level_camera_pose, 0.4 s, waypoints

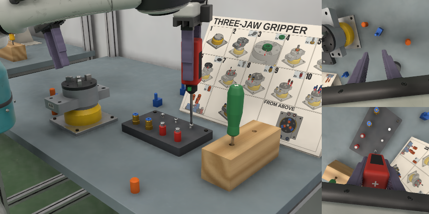R 67 245 840, 0 100 0, 36 0 93, 42. L -323 286 1119, 24 94 -24, -66 34 67, 36. Base. Camera 414, -1 37 93, 100 3 0
R517561460500600500536500593042 L419571530524594476434534567036 B500500500

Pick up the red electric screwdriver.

R516561460500600500536500593032
